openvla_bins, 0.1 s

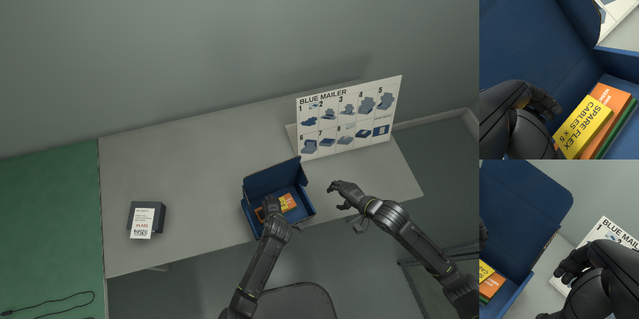R 315 129 943, -22 30 93, -43 -88 19, 45, tips 13 11 105, 17 68 105, 4 68 105, -10 69 102, -23 71 92. L 132 191 1055, 9 37 92, 10 92 -38, 62, tips 12 -2 105, 17 -76 105, 3 -76 105, -11 -77 102, -23 -76 91. Base. Camera 1947, -3 -40 -92

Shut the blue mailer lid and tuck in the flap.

112 121 117 129 125 128 144 128 128 128 128 128 128 128 128 128 128 128 128 128 128 128 118 137 121 134 141 150 193 128 128 128 128 128 128 128 128 128 128 128 128 128 128 128 128 128 128
